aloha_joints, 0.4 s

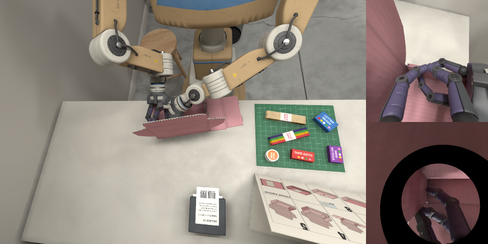R joints 76 4 -146 104 -72 -84 127, 425 -210 837, 86 1 -51, -1 100 0, 13, tips 0 -24 149, 0 6 146. L joints 57 -12 -87 53 -23 -11 154, 420 -216 880, 26 -76 -59, -92 -38 10, 0, tips 0 8 146, 0 -3 145. Torso joints 551. Base. Camera 659 20 1573, -33 -16 -93, -8 99 -15
[0.989, -0.209, -1.513, 0.928, -0.400, -0.187, 2.689, 0.00, 0.000, 0.008, 0.146, 0.000, -0.003, 0.145, 1.321, 0.062, -2.545, 1.809, -1.249, -1.471, 2.225, 0.10, 0.000, -0.024, 0.149, 0.000, 0.006, 0.146, 0.551, 0.000, 0.000, 0.000]

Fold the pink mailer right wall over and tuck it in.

[0.941, -0.074, -1.392, 1.211, -0.540, -0.371, 2.682, 0.00, 0.000, -0.002, 0.142, 0.000, 0.007, 0.141, 1.316, 0.071, -2.534, 1.811, -1.258, -1.479, 2.220, 0.10, 0.000, -0.022, 0.148, 0.000, 0.006, 0.146, 0.551, 0.000, 0.000, 0.000]
